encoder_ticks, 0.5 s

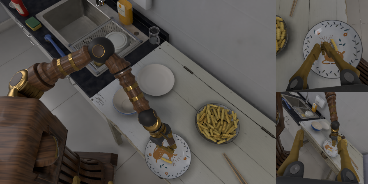R joints 144 72 46 138 -16 -22 105, 340 -99 300, 18 94 -28, 97 -12 22, 100. L joints 115 20 43 92 84 22 47, 606 78 72, 50 -33 -80, -55 -84 1, 7. Torso joints 349. Camera 497 -176 1020, -4 48 -87, 100 4 -3
3685,2864,2577,3622,1868,1799,3238,100,3355,2280,2538,3094,2999,2300,2586,7,349

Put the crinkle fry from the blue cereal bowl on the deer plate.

3684,2864,2577,3622,1868,1799,3237,100,3318,2284,2533,3101,2854,2287,2710,6,349
